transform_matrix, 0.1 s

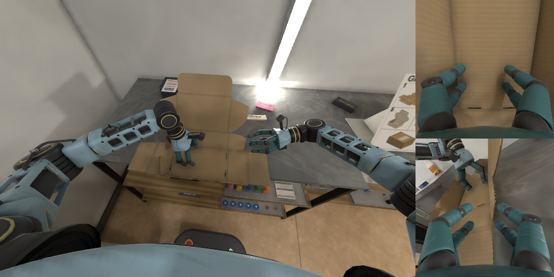R 490 -132 55, -16 94 -31, 89 0 -46, 40, tips 19 -28 131, 19 28 131, -19 28 131, -19 -28 131. L 425 116 22, 0 -24 -97, -100 0 0, 65, tips 18 41 131, 19 -41 131, -19 -42 131, -19 41 131. Base. Head 7 53. Camera 127 8 538, 60 7 -80, 12 -99 0
right matrix: 0.431 0.889 -0.157 0.490 0.344 -0.001 0.939 -0.132 0.834 -0.459 -0.306 0.055; gripper: 0.040; thumb: 0.019 -0.028 0.131; index: 0.019 0.028 0.131; middle: -0.019 0.028 0.131; ring: -0.019 -0.028 0.131
left matrix: -0.001 -1.000 -0.003 0.425 -0.971 0.002 -0.237 0.116 0.237 0.002 -0.971 0.022; gripper: 0.065; thumb: 0.018 0.041 0.131; index: 0.019 -0.041 0.131; middle: -0.019 -0.042 0.131; ring: -0.019 0.041 0.131
base: 0.000 0.000 0.000
head: 0.122 0.919

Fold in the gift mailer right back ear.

right matrix: 0.461 0.874 -0.154 0.493 0.312 0.003 0.950 -0.094 0.831 -0.486 -0.272 0.042; gripper: 0.041; index: 0.019 0.028 0.130; middle: -0.019 0.028 0.130
left matrix: 0.000 -1.000 0.001 0.424 -0.970 0.000 -0.244 0.115 0.244 -0.001 -0.970 0.020; middle: -0.019 -0.044 0.131; ring: -0.019 0.045 0.132
